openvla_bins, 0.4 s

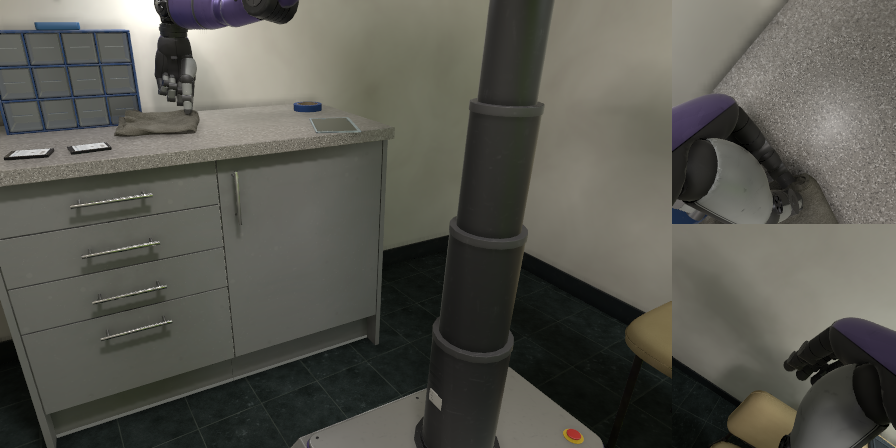R 844 -572 1108, 0 92 39, 89 -18 42, 168, tips 26 -18 216, 37 182 218, 7 183 219, -22 184 213, -49 181 180. L -509 -392 1634, 14 97 -20, 27 -23 -93, 0, tips 27 -69 216, 29 -96 218, 12 -79 109, -18 -75 98, -39 -73 89. Camera 1231, 0 -92 -39

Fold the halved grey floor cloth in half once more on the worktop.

128 128 128 128 128 128 255 128 128 128 128 128 128 128 128 128 128 128 128 128 128 128 130 128 129 127 126 132 0 128 128 128 128 128 128 128 128 128 128 128 128 128 128 128
